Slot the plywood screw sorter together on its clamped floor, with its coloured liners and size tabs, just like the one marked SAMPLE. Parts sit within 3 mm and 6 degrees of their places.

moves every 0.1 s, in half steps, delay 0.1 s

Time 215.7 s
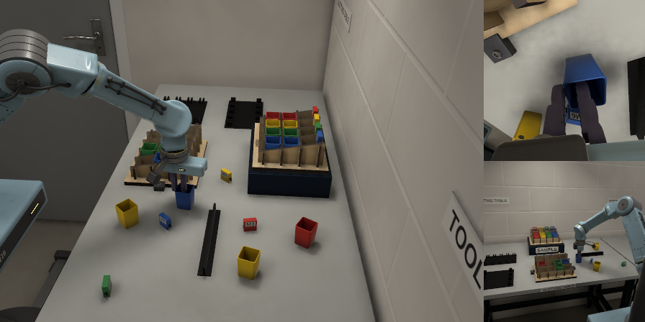C534 R458673474500600500598500479013e398578442

R503502499
hold
R500500500
R500498500500500500487
hold
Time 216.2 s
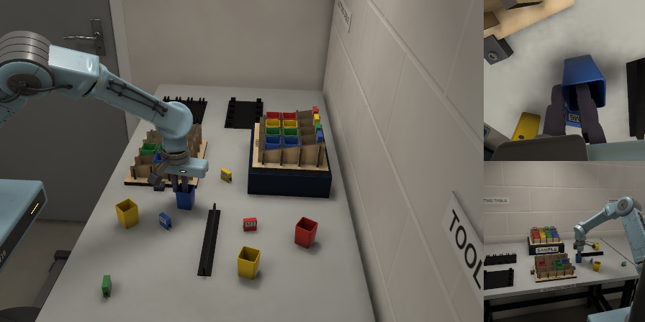C534 R458673474500600500598500479013e398578442

R500500500
hold
hold
hold
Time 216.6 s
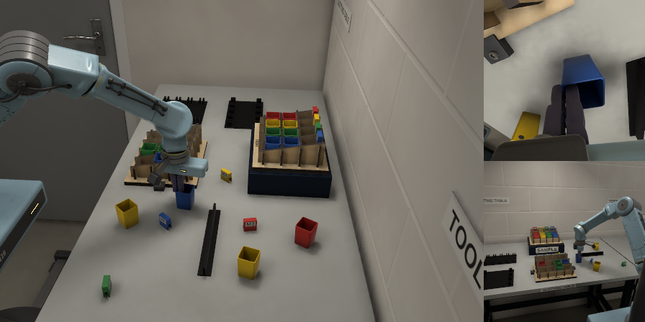C534 R458673474501600500598499479002e398578442

R500498500
R499482502
R497462503
R488442512e474474500
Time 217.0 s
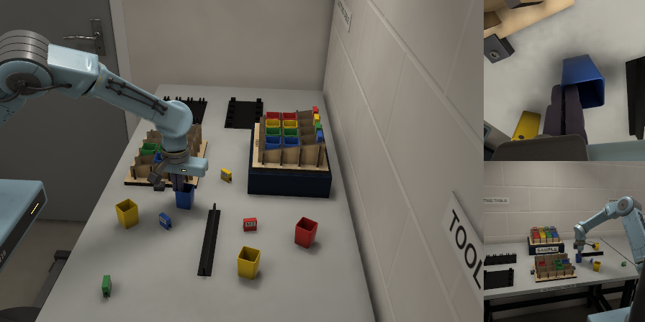C534 R458671475500600500598500479002e396576442

R477432523500496500500
R459436543499494502500
R441450562499492502500
R427460578500488500500
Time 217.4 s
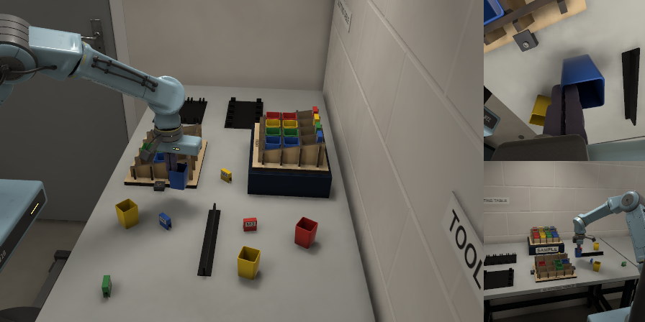C534 R451657482500600500598500482002e387568446

R420462583500488500500
R425470579500490500500
R432482571500490500500
R446502555501492503500
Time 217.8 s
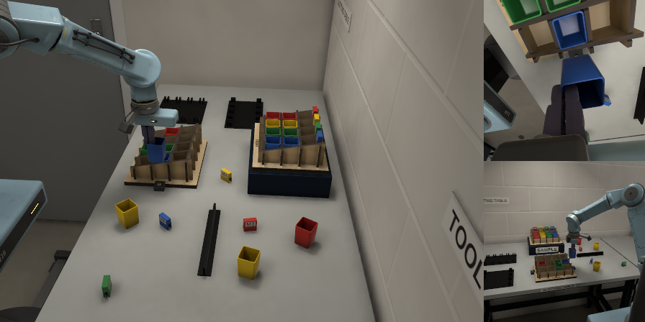C534 R435650498501600500599499490002e378561453

R463520541501494503500
R482534521
R492536509
R497522503501500498500
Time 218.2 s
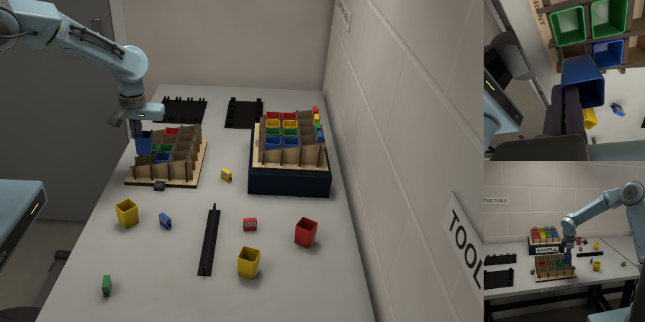C534 R427655506499600500600501494002e380562456

hold
hold
hold
hold
hold
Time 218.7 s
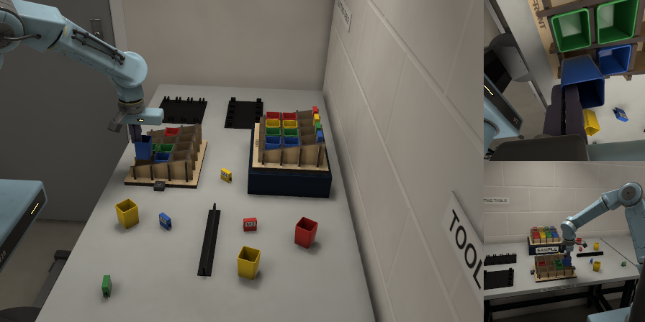C534 R427657506500600500600500494002e380562456

R501500498
hold
hold
hold
R500508500499500497500
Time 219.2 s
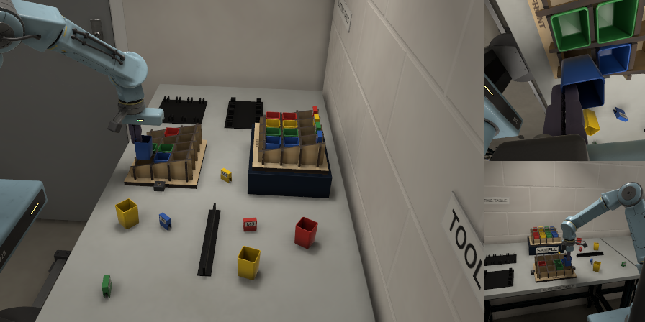C534 R427657506500600500600500494002e380562456

R500518500497500497500
R500528500
R500532500
R500534500
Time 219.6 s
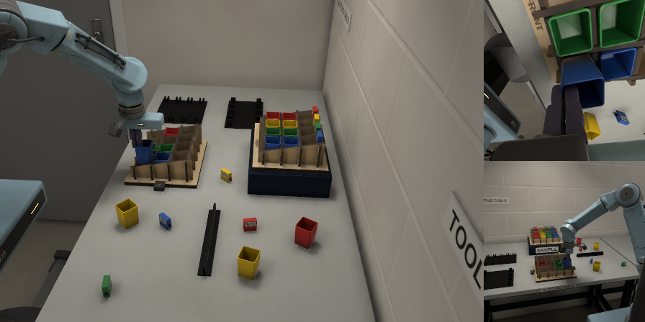C534 R427662506502600499600498494002e382563458

R499532502
R500530500501500498500
R501524498
R500518500
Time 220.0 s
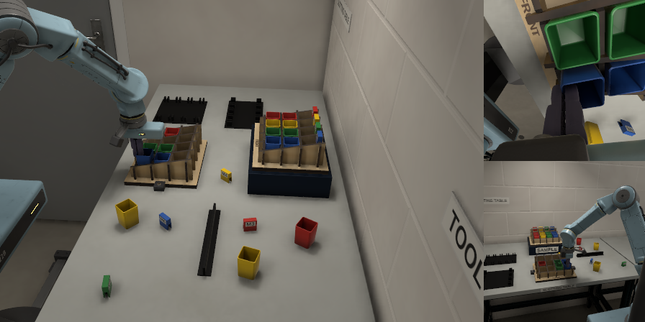C534 R427669506502600499600498494002e385566459

R500514500
R500508500
hold
hold
R500502500499500502510
